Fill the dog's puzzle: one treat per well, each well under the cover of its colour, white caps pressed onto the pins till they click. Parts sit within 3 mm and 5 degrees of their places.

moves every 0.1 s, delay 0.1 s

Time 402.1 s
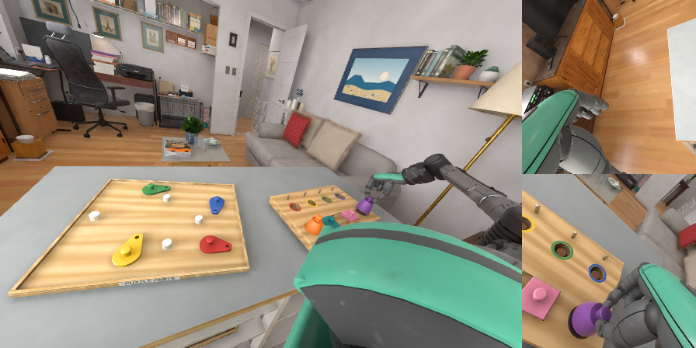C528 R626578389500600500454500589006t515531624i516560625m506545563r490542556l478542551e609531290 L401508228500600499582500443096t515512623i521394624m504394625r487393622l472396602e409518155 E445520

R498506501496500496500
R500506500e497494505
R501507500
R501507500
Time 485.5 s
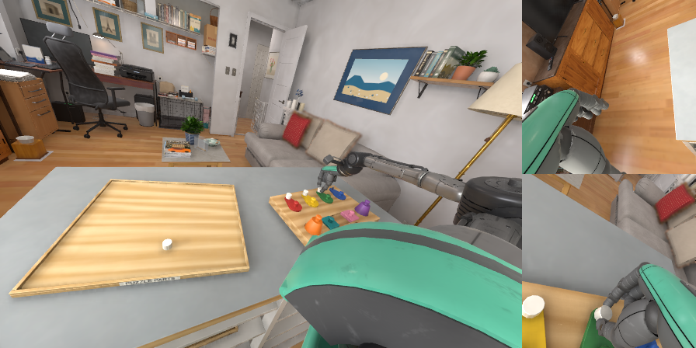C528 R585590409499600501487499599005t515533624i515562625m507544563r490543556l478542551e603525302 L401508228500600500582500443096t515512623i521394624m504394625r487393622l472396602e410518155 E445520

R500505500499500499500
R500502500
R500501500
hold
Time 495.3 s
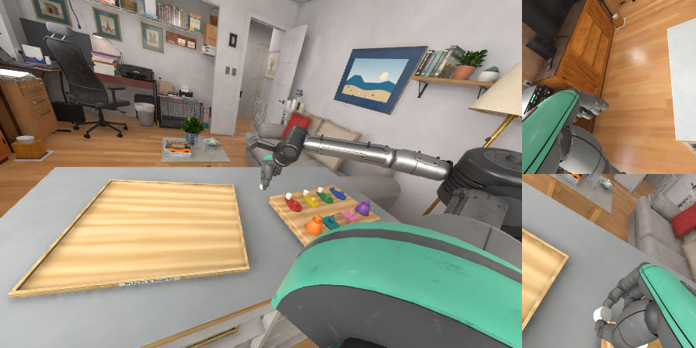C528 R521579380500600500485500599008t515530624i516561625m507545563r490542556l478542551e598517306 L401508228500600499582499443096t515512623i521394624m504394625r487393622l472396602e409518155 E445520

R549499530500507500500
R550499529501507499500
R550500529501507499500e499506504
R551500528500507500500
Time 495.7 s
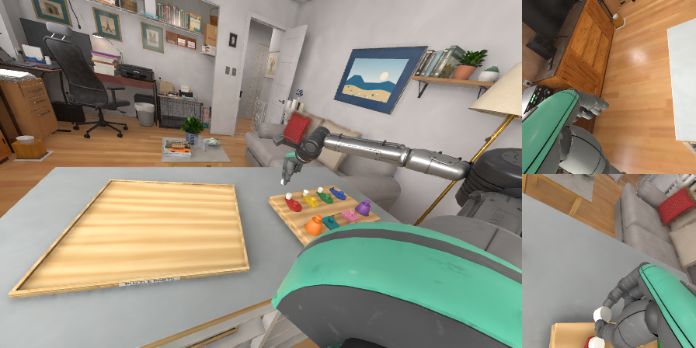C528 R541578393500600500495500600008t515530624i516561625m507545563r490542556l478542551e599515302 L401508228500600499582500443096t515512623i521394624m504394625r487393622l472396602e409518155 E445520

R551501526500507500500
R552500525501507500500
R552501524501507500500
R553502523500507500500
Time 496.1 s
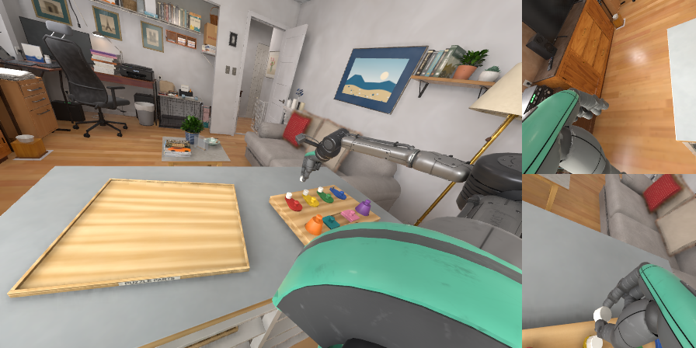C528 R562578405500600500505500600008t515530624i516561625m507545563r490542556l478542551e600517302 L402507228500600499582500443096t515512623i521394624m504394625r487393622l472396602e410518155 E445520

R553503522500507500500
R554503520501507499500
R554504518501506499500
R549504514501505500500
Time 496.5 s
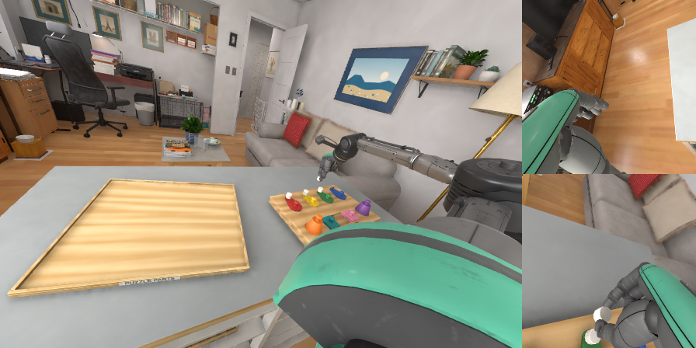C528 R585579415500600499515501599008t515530624i516561625m507545563r490542556l478542551e599520306 L402507228500600499582500443096t515512623i521394624m504394625r487393622l472396602e409518155 E445520

R543505510500505500500
R531506506
R520507503
R510504500
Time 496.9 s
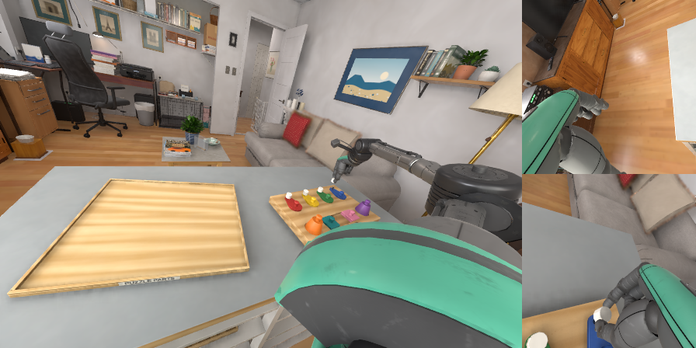C528 R602581420499600499521501598008t515530624i516561625m507545563r490542556l478542551e597525310 L402507228500600499582500443096t515512623i521394624m504394625r487393622l472396602e409518155 E445520

hold
hold
hold
R500506500
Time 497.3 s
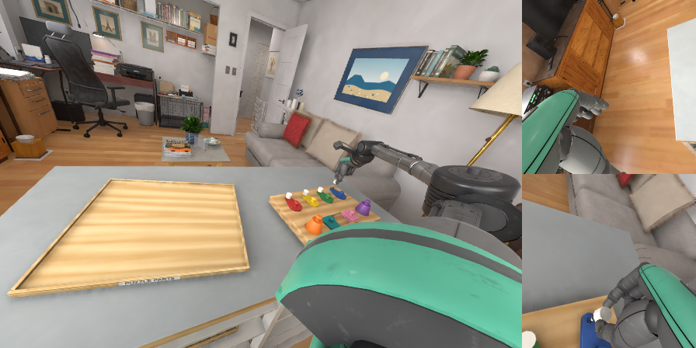C528 R604581420500600500521501598008t515530624i516561625m507545563r490542556l478542551e597526311 L402507228500600499582500443096t515512623i521394624m504394625r487393622l472396602e409518155 E445520

R500511500
R500511499
R500508499
R501506499
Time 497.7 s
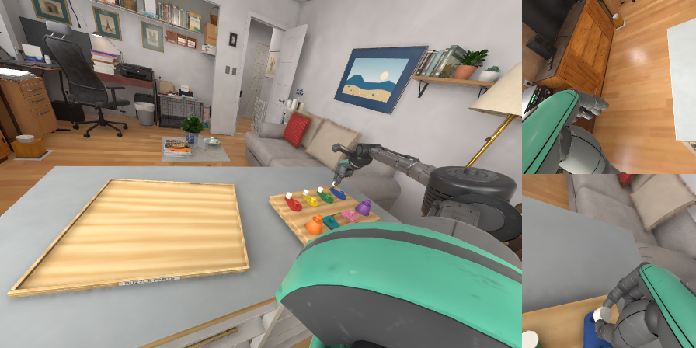C528 R604584420500600500521501598008t515530624i516561625m507545563r490542556l478542551e597527311 L402507228500600499582500443096t515512623i521394624m504394625r487393622l472396602e409518155 E445520

R501505499
R501505499
R501505500
hold
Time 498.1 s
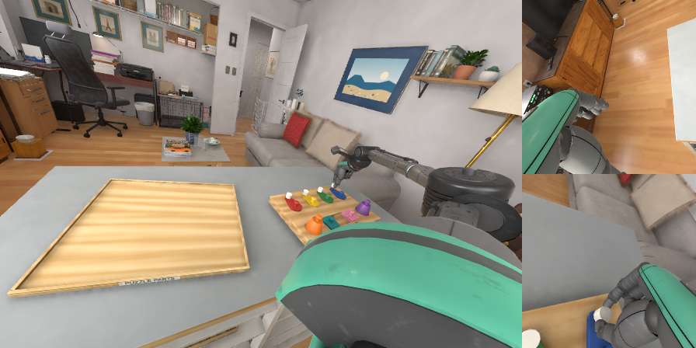C528 R604587420500600500521500598008t515530624i516561625m507545563r490542556l478542551e597527311 L402507228500600499582500443096t515512623i521394624m504394625r487393622l472396602e409518155 E445520

hold
hold
R501503499t502518495i503483494m500499501r500501501l501500501
R500506499501500500500t503528489i505473488
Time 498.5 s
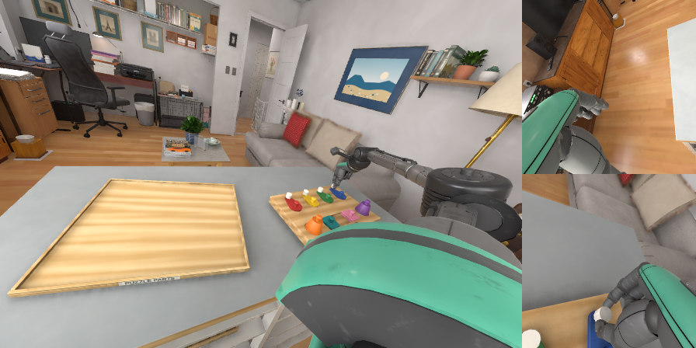C528 R604587420500600500521500598008t515530624i516561625m507545563r490542556l478542551e597527311 L402507228500600499582500443096t515512623i521394624m504394625r487393622l472396602e409518155 E445520

R500507499t504531487i506470485l500500501
R501507499i506470485r500500499
R501508500t504531487
R500509500m500501499l500500499
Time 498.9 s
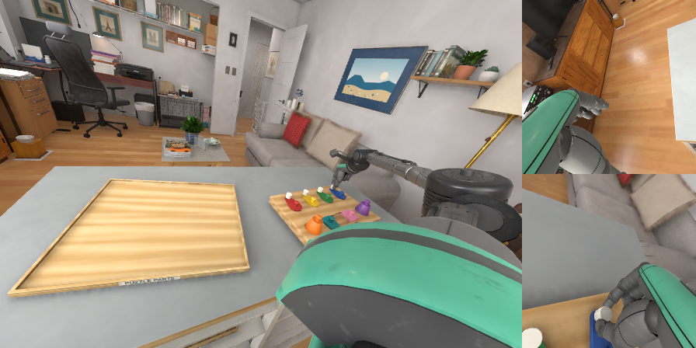C528 R604589420500600501521499598006t515532624i516561625m507544563r490543557l478542552e597527311 L402507228500600499582500443096t515512623i521394624m504394625r487393622l472396602e409518155 E445520

R500510500
hold
R500504500
R500501500
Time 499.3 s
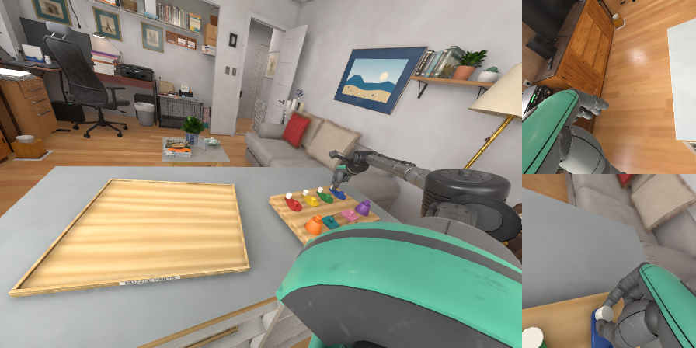C528 R604590421500600501521499598006t515532624i516560625m507545562r490543556l478542551e597528312 L402508228500600500582500443096t515512623i521394624m504394625r487393622l472396602e410518155 E445520

R501501500
hold
R500501500
hold
Rt503524491i504477491
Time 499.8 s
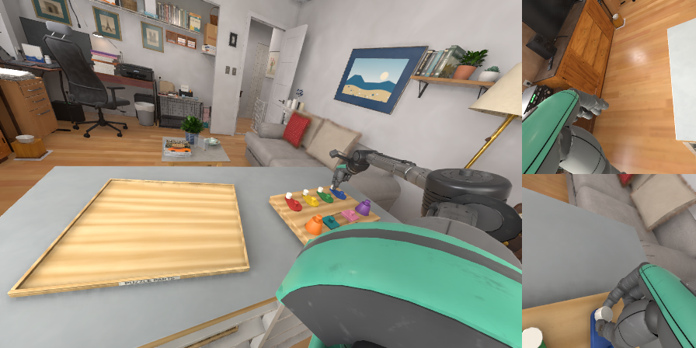C528 R604590420500600500521500598006t515531624i516560625m507545562r490543556l478542551e597528311 L402507228500600499582500443096t515512623i521394624m504394625r487393622l472396602e409518155 E445520

Rt501509498i501492498
Rt500499500i499500500
R500501500500500500500i497501499
Rt500498499i499502499
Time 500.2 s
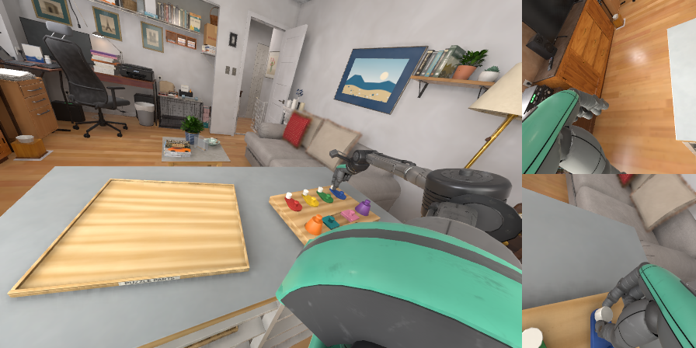C528 R604590420500600500521500598009t514530624i516562625m507545562r490543556l478542551e597527311 L402507228500600499582500443096t515512623i521394624m504394625r487393622l472396602e409518155 E445520

Rt501498500i500502500
Rt501495500i500506500m500500502r500499501l500499501
Rt501489500i500511500m500497504r500497503
Ri499511500m500497506r500498506l501498505
